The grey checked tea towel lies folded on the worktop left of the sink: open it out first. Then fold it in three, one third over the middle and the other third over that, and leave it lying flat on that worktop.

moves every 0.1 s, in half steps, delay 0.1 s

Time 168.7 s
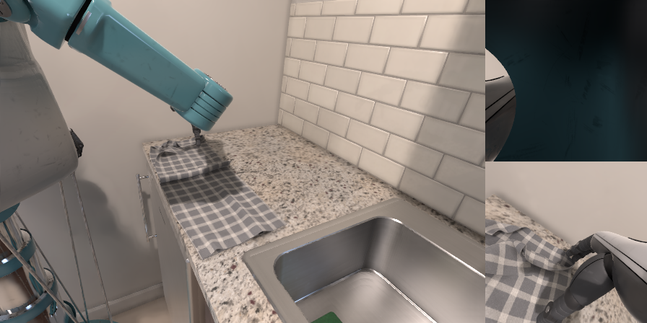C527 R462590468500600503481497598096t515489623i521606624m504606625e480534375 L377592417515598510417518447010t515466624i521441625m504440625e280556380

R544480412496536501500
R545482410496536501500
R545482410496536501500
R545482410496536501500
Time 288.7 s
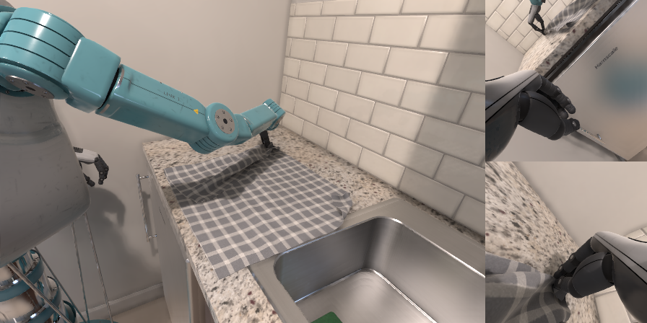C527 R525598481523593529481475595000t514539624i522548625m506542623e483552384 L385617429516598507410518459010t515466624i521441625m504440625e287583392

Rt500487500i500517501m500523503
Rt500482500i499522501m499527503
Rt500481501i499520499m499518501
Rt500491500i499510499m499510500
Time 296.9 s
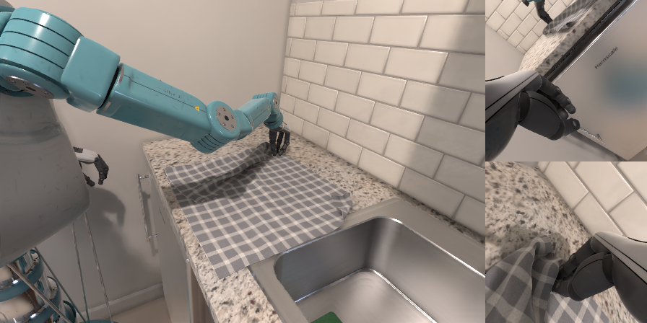C527 R535601466500600501574499568001t515533625i521549625m504549625e484551384 L384617429516598507410518459010t515466624i521441625m504440625e287583392

hold
Rt506527488
hold
Rm500492496
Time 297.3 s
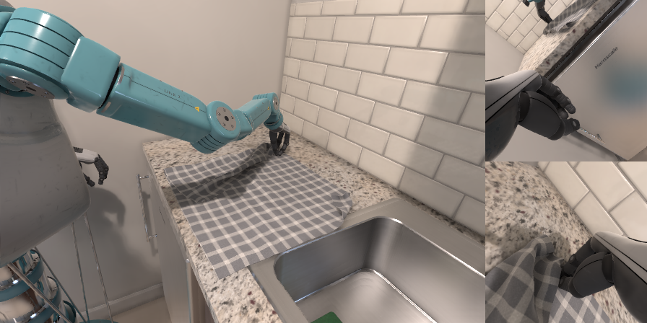C527 R535601466500600501574499568000t512542623i521543623m505548624e484551384 L385617429516598507410518459010t515466624i521441625m504440625e287583392

hold
Rt506526487
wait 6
R500498500
R504490495500502500500
R508480490500504500500
R515474480498506499500
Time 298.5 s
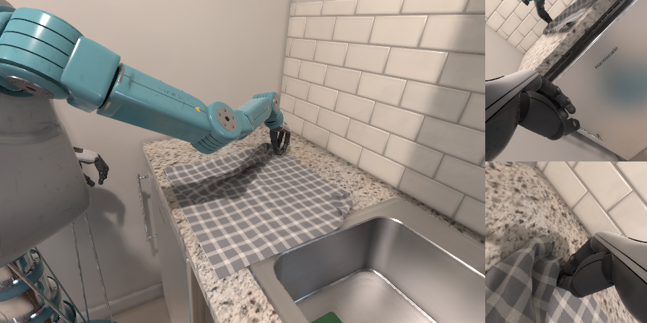C527 R535600465500600501574499567000t512543623i521544623m505548625e484551384 L385617429516598507410518459010t515466624i521441625m504440625e287583392

R518476472497506501500
R518482472499504502500
R517486476500504500500
R509492486t506522490i498490494m500494496
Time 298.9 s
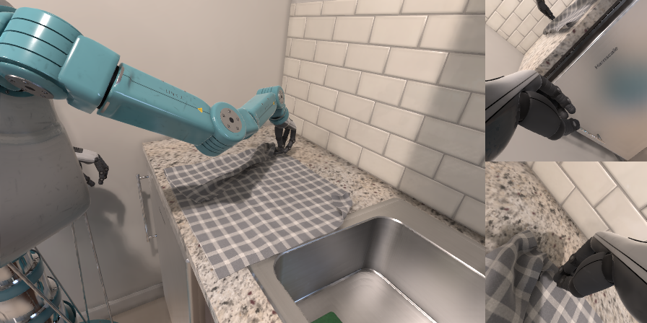C527 R538595461500600500576500564000t512543623i521544623m505548625e487550380 L385617429516598507410518459010t515466624i521441625m504440625e287583392

Rt504514494i500495497m500497498
Rt503506497i500500499m499500499
Rt501499500i500503501m499502501
R500500500t501499500i499503501
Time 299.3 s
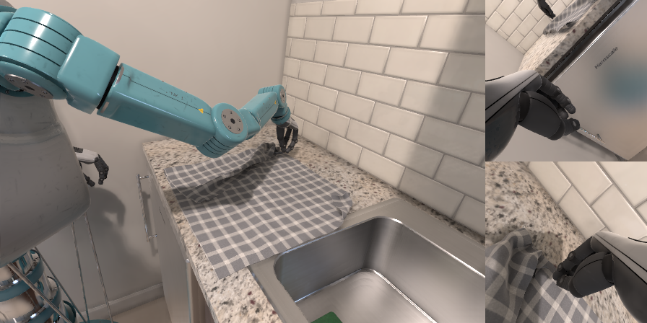C527 R539594459500600500577500564000t513543622i523547624m504550624e488550378 L385617429516598507410518459010t515466624i521441625m504440625e287583392

Rt512500500i502514504m500505503
Rt535517492i505544503m498531509
Rt546532478i506573488m499570501
Rt536544464i505574473m501587481
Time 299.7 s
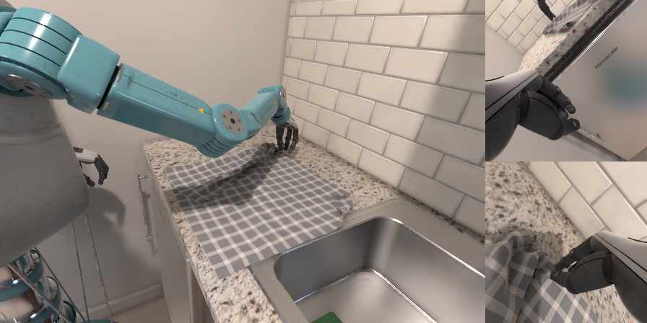C527 R539594459500600500577500564009t537549620i527578630m502569632e488550378 L385617429516598507410518459010t515466624i521441625m504440625e287583392

Rt509547457i500552469m503566473
Rt498532470i499527476m503536474
Rt492518484i498506494m501509492
Rt499504497i495491509m500497502
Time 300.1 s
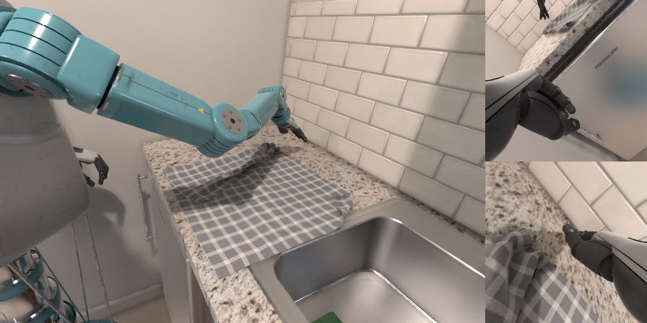C527 R539594459500600500577500564032t559599577i528642599m504650607e488550378 L385617429516598507410518459010t515466624i521441625m504440625e287583392

Rt500490508i490461526m499453521
Rt493472513i489430526m500410503
Rt479459510i494426515m502407465
Rt467454499i499446501m503443452
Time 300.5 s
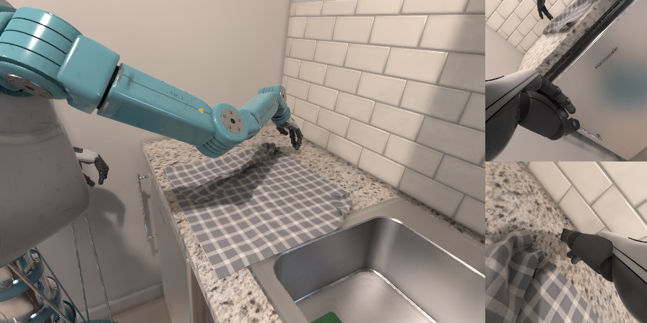C527 R539594459500600500577500564000t555592584i518604624m503601626e488550378 L385617429516598507410518459010t515466624i521441625m504440625e287583392

Rt475467494m502482467
Rt485483494
Rt494495497i500497499m500499494
Rt498498499i500497499m500500495
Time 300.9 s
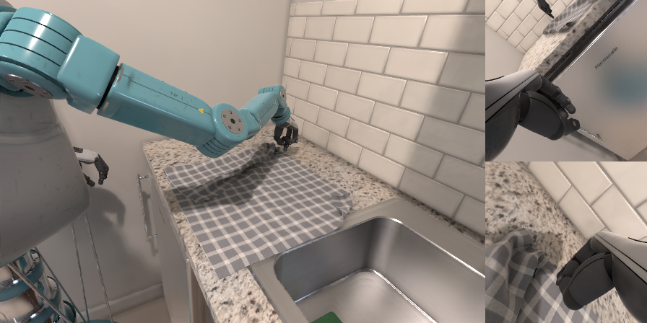C527 R539594459500600500577500564000t524546583i517552626m506543579e488550378 L385617429516598507410518459010t515466624i521441625m504440625e287583392

R499500502504500501500t498498499
R499500504510500501500t498498498i500498499
R499500504516498501500
R498500506523498501500i500499500
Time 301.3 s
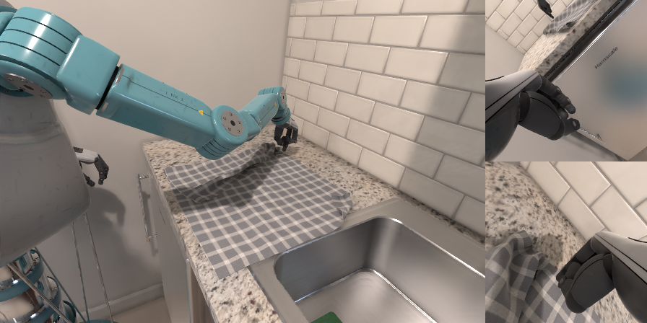C527 R539594460499600504577498564000t521544581i517548624m506544574e488551377 L385617429516598507410518459010t515466624i521441625m504440625e287583392

R497502509528496503500
R496504511532496505500
R496502511532496505500
R497502509530496504500
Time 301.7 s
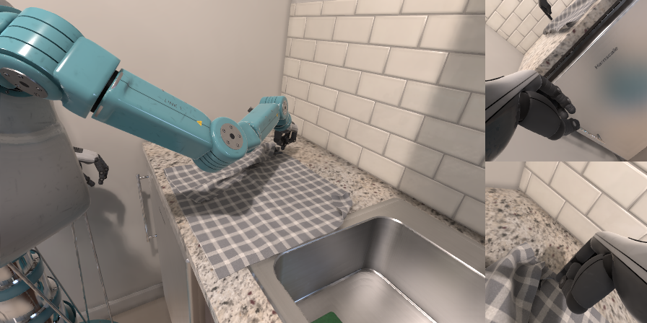C527 R538595462497597525576486564000t521544581i517548625m506544574e488555371 L385617429516598507410518459010t515466624i521441625m504440625e287583392

R497504509527498503500
R497508509520498503500
R494514511513498500500
R494522511504500499500
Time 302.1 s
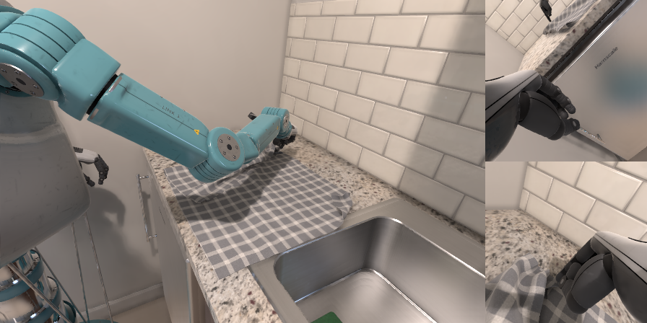C527 R538595465494591541575477562000t521544581i517548625m506544574e487559367 L385617429516598507410518459010t515466624i521441625m504440625e287583392

R495524509
R496518505
R500510500
R501504498
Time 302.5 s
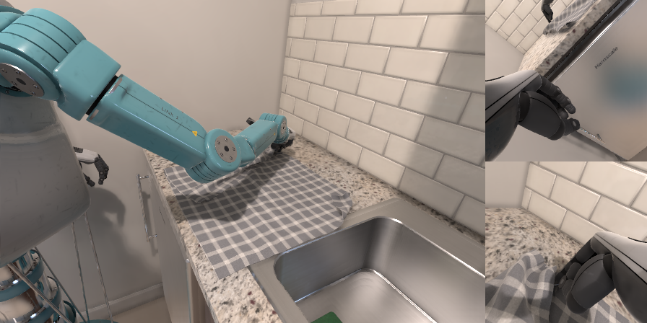C527 R537600467495591542575476562000t521544581i517548625m506544574e485561368 L385617429516598507410518459010t515466624i521441625m504440625e287583392

hold
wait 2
R500502500
R500504500
R499504502
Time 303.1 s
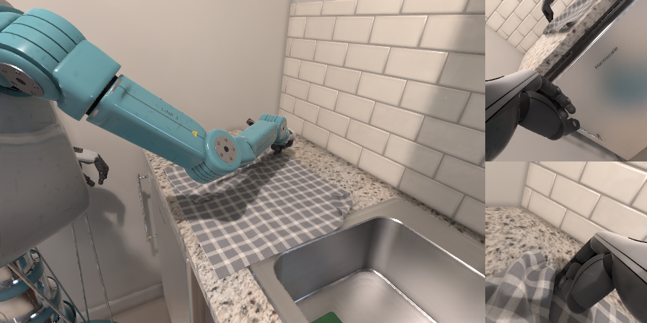C527 R537600466495591542575476562000t521544581i517548625m506544574e485561368 L385617429516598507410518459010t515466624i521441625m504440625e287583392

R499504502
R497504501
hold
R500502500
